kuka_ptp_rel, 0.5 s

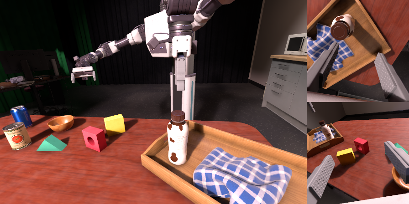R joints 66 45 -84 86 -15 32 -119, 595 -47 238, 20 95 -23, 98 -21 0, 95. L joints 138 71 -138 104 -84 13 -103, 405 484 260, 1 1 -100, -65 -76 -1, 67. Torso joints 730. Camera 719 794 373, -52 -77 -35, -82 58 -5

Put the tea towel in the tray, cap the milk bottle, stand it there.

R: PTP_REL {A1 -0.08, A2 -0.01, A3 -0.03, A4 -0.05, A5 0.07, A6 0.03, A7 -0.09}
L: PTP_REL {A1 3.66, A2 -0.13, A3 -2.73, A4 2.37, A5 -0.06, A6 0.87, A7 1.65}
SET_torso({t1 1.0})
